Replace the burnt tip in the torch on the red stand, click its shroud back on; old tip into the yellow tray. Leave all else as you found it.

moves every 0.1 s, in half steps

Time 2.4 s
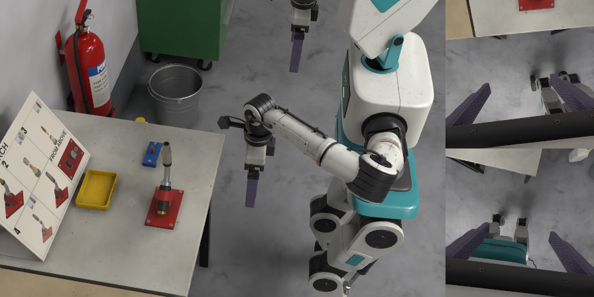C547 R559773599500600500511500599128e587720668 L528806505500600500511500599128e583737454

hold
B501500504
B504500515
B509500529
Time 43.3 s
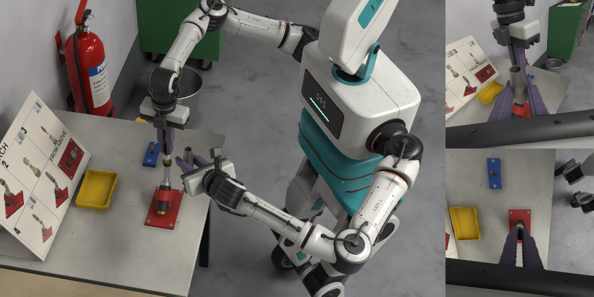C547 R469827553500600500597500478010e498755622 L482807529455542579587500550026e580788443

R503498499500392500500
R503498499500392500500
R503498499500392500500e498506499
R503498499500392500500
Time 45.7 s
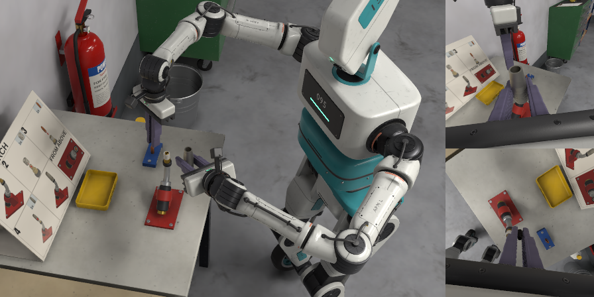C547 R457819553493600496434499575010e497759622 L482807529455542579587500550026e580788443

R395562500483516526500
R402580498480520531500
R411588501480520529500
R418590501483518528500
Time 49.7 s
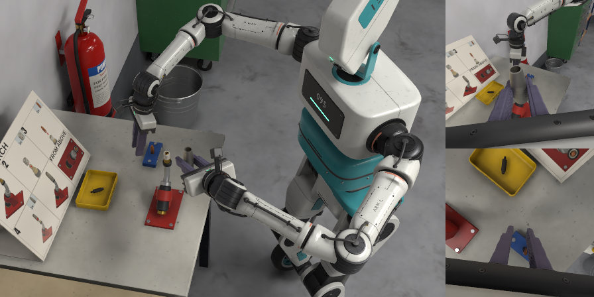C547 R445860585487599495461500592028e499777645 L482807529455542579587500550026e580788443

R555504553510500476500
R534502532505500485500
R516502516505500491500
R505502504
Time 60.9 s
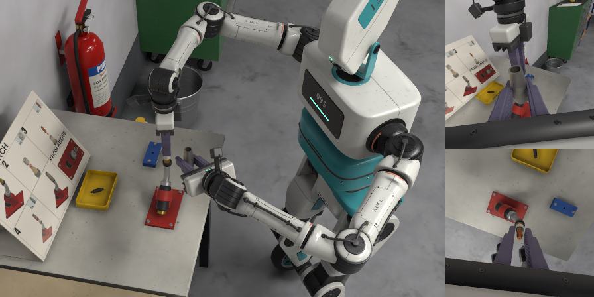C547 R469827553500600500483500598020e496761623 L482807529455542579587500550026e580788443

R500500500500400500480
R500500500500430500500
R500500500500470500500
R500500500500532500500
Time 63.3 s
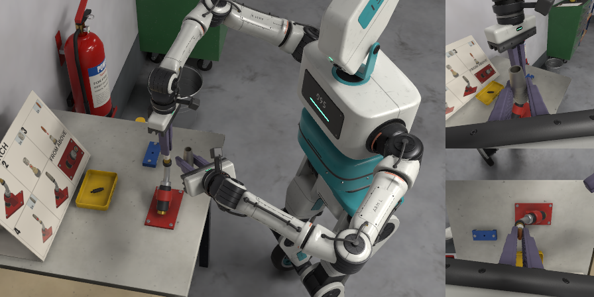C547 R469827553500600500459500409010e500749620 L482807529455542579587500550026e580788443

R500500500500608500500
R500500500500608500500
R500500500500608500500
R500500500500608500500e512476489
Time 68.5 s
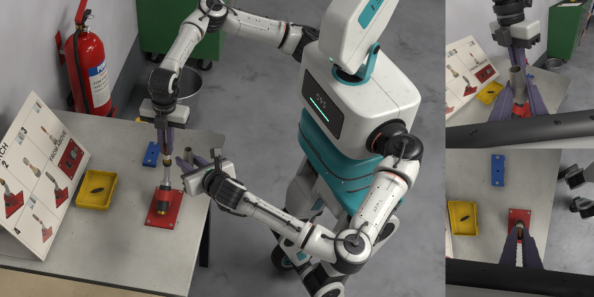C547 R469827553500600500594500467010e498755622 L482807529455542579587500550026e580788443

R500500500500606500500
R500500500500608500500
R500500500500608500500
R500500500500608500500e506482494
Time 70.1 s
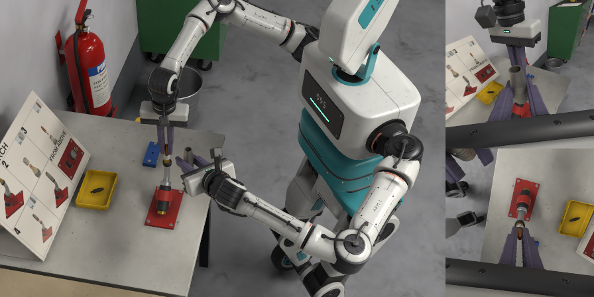C547 R469827553500600500400500507010e503743617 L482807529455542579587500550026e580788443

hold
R500500500500508500510
R500500500500510500500
R500500500500466500500
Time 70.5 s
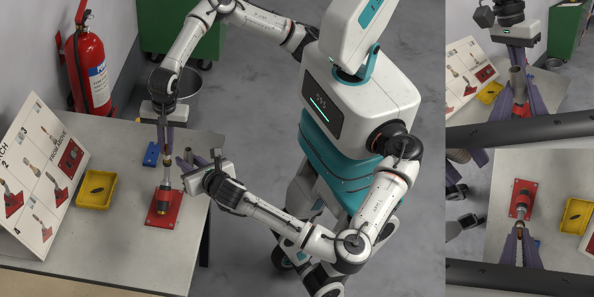C547 R469827553500600500400500508010e503743617 L482807529455542579587500550026e580788443

R500500500500418500500
R500500500500396500500
R500500500500392500500
R500500500500392500500e494512505
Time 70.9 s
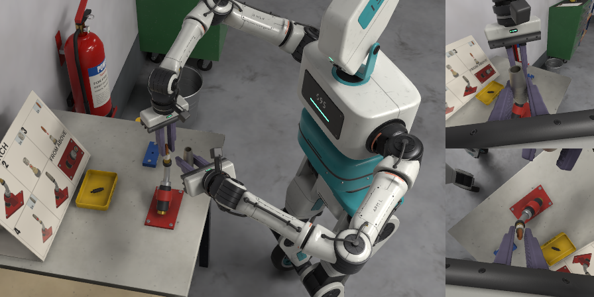C547 R469827553500600500424500435020e501747619 L482807529455542579587500550026e580788443

R500500500500392500500
R500500500500392500500
R500500500500392500500
R500500500500394500500
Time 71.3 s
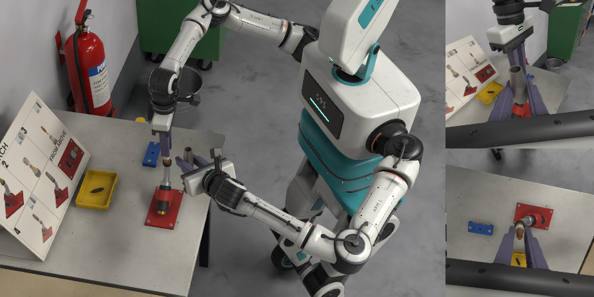C547 R469827553500600500497500400020e500750620 L482807529455542579587500550026e580788443

R500500500500394500500
R500500500500392500500
R500502500500392500500e497508503
R500500500500392500500
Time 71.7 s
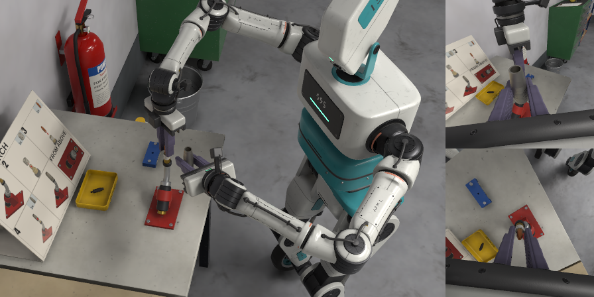C547 R469827553500600500572500431020e499753621 L482807529455542579587500550026e580788443

R500500500500392500500
R500500500500392500500
R500500500500392500500
R500500500500392500500
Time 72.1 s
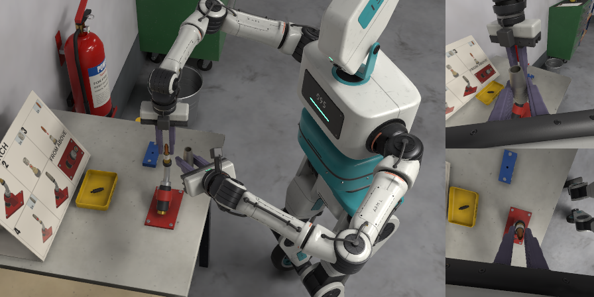C547 R469827553500600500600500507020e498756622 L482807529455542579587500550026e580788443

R502500501500392500500e497506501
R500500500500392500500
R500500500500394500500
R500502500501394498500
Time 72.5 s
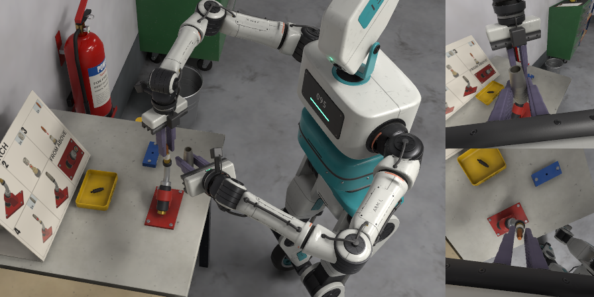C547 R469827553500600500562500578020e497759623 L482807529455542579587500550026e580788443

R500500500500392500500
R500500500500392500500
R500500500502392501500e501502498
R500500500502392501500
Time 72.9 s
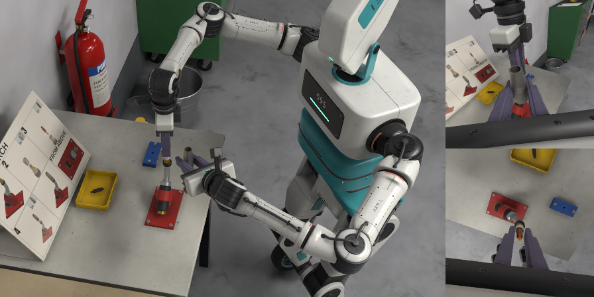C547 R469827553500600500484500599020e496761623 L482807529455542579587500550026e580788443

R500498500500398500480
R500500500500428500500
R502502501500470500500
R502500501500532500500
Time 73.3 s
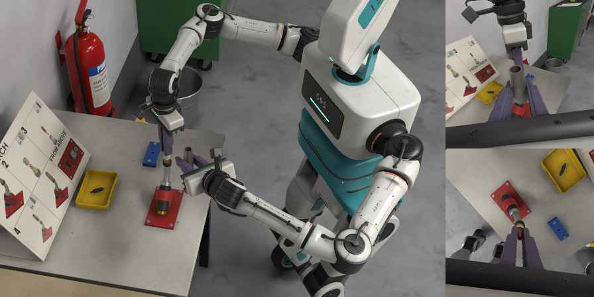C547 R469827553500600500448500585010e496762623 L482807529455542579587500550026e580788443

R502500501500584500500
R500502500500604500500e503488499
R500502500500608500500
R500502500500608500500
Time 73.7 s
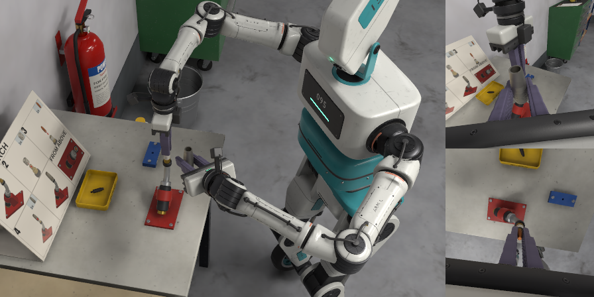C547 R469827553500600500524500597010e497760622 L482807529455542579587500550026e580788443

R500502500500608500500
R500502500500608500500
R500502500500608500500e504486499
R500502500500608500500
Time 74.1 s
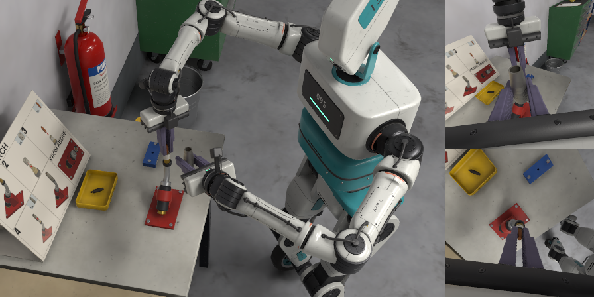C547 R469827553500600500588500548010e497758622 L482807529455542579587500550026e580788443

R500500500500608500500
R500500500500608500500
R500500500500608500500
R500500500500608500500e505484497
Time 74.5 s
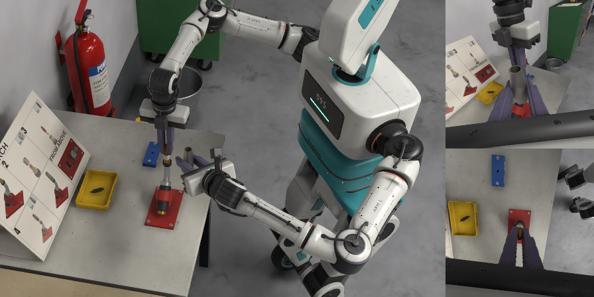C547 R469827553500600500594500467010e498756622 L482807529455542579587500550026e580788443

R500502500500606500500
R500502500500608500500
R500502500500608500500
R500502500500608500500
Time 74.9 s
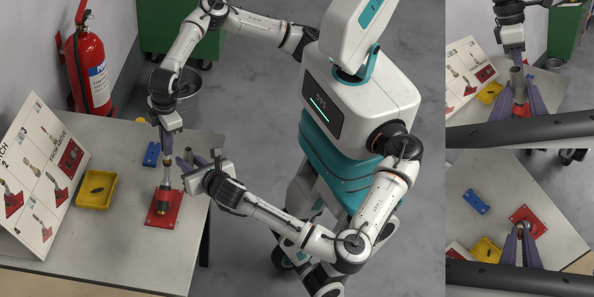C547 R469827553500600500539500408010e499753621 L482807529455542579587500550026e580788443

R500502500500608500500e506480494
R500502500500608500500
R500502500500608500500
R500502500500608500500
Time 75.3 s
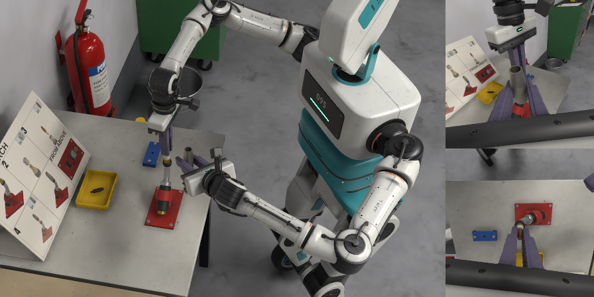C547 R469827553500600500458500409010e500749620 L482807529455542579587500550026e580788443

R500500500500606500500
R500500500500606500500
R500500500500608500500
R500502500500608500500e510478488
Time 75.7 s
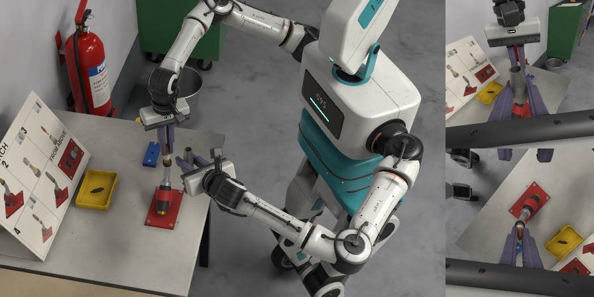C547 R469827553500600500405500470010e501746619 L482807529455542579587500550026e580788443

R500502500500600500500
R500500500500562500500
hold
R500500500500502500500
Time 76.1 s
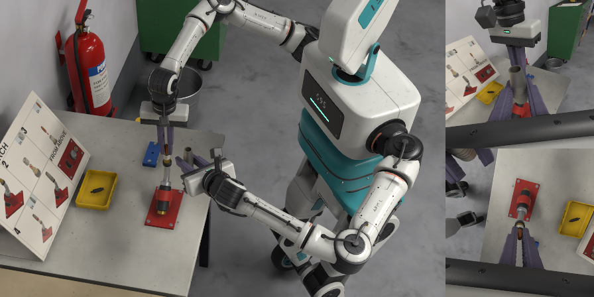C547 R469827553500600500400500507010e503743618 L482807529455542579587500550026e580788443

hold
R500500500500502500510
R500500500500510500500
R500500500500510500500
R500500500500470500500
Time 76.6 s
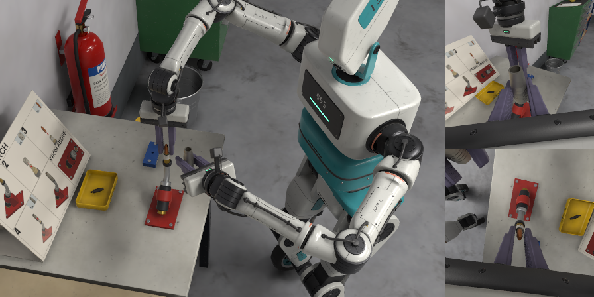C547 R469827553500600500401500512020e503743617 L482807529455542579587500550026e580788443

R500500500500422500500
R499502502500402500500
R500500500500400500500
R500500500500400500500
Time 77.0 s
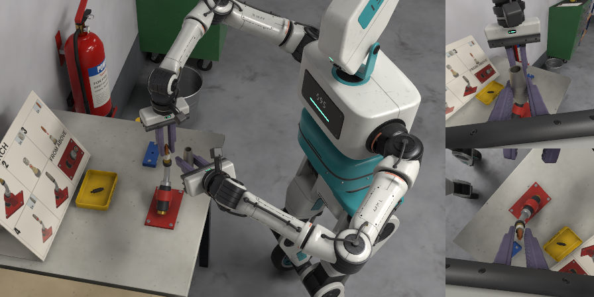C547 R469828553500600500415500447020e501747619 L482807529455542579587500550026e580788443

R500500500500400500500
R500500500500400500500e496510505
R500500500500400500500
R500500500500400500500
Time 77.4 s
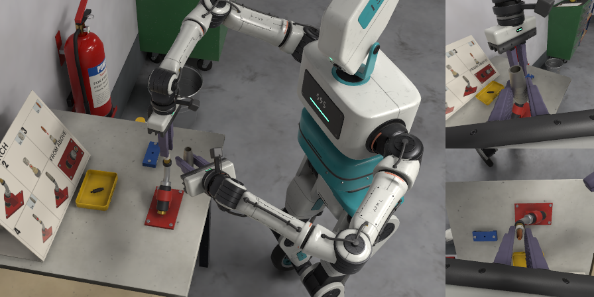C547 R469827553500600500476500403020e500750620 L482807529455542579587500550026e580788443

R500500500500400500500
R500500500500400500500
R500500500500400500500
R500500500500400500500e498508506
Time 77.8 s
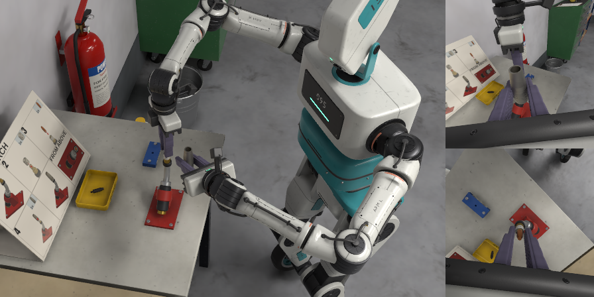C547 R469827553500600500551500414020e498753621 L482807529455542579587500550026e580788443

R500500500500400500500
R500500500500400500500
R500500500500400500500
R500500500500400500500
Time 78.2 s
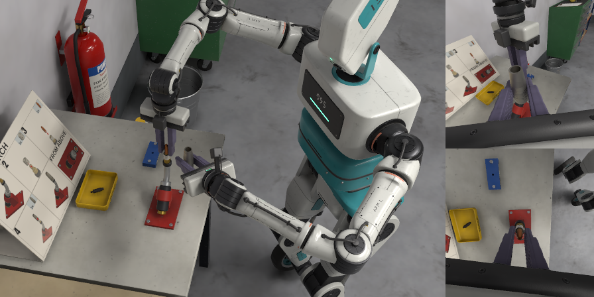C547 R469827553499600500597501474020e498756622 L482807529455542579587500550026e580788443

R502502501500400500500
R500500500500400500500e497508501
R500500500501400498500
R500500500501400498500
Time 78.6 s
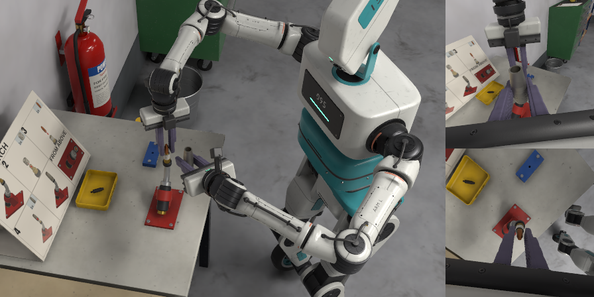C547 R469827553500600500587500549020e497758622 L482807529455542579587500550026e580788443

R500500500500400500500
R500500500500400500500e499504502
R500500500500400500500
R501500498500400500500
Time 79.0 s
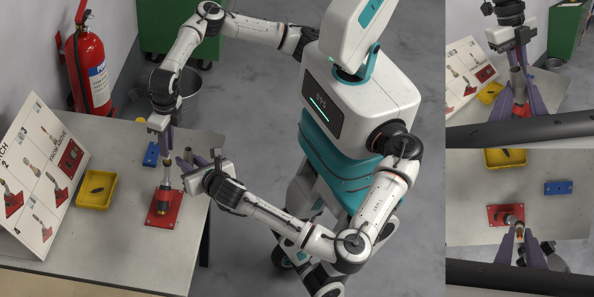C547 R469827553500600500528500596020e497760623 L482807529455542579587500550026e580788443

R500500500500406500480
R499500502500434500500
R500500500500472500500
R500500500500530500500
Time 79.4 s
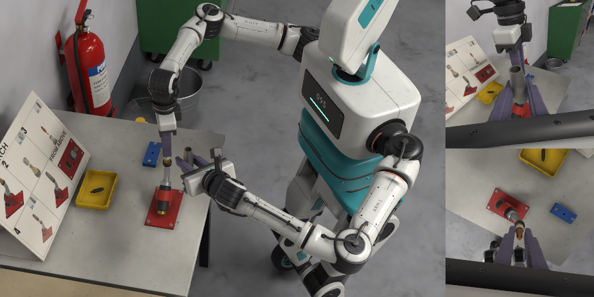C547 R469827553500600500479500598020e496762623 L482807529455542579587500550026e580788443

R500500500500582500500e503488499
R500500500500602500500
R500500500500606500500
R500500500500606500500
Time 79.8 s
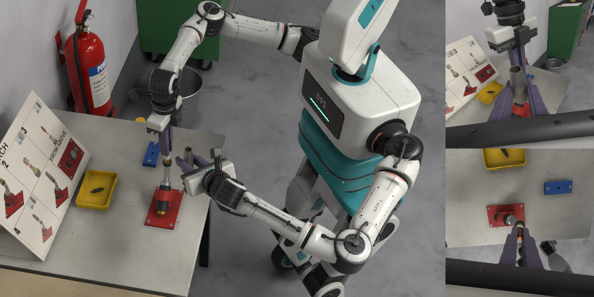C547 R469828553500600500548500588010e497760622 L482807529455542579587500550026e580788443

R500500500500606500500e503486497
R500500500500606500500
R500500500500606500500
R500500500500606500500
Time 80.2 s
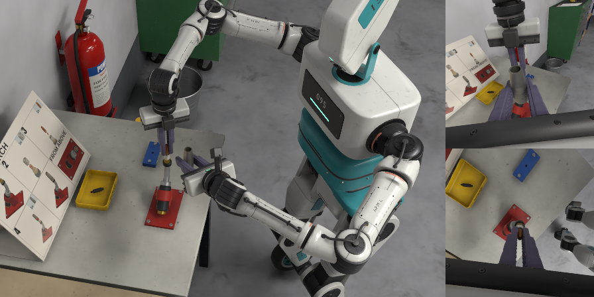C547 R469828553500600500597500525010e497757622 L482807529455542579587500550026e580788443

R500500500500606500500
R500500500500606500500e505484497
R500500500500606500500
R500500500500606500500
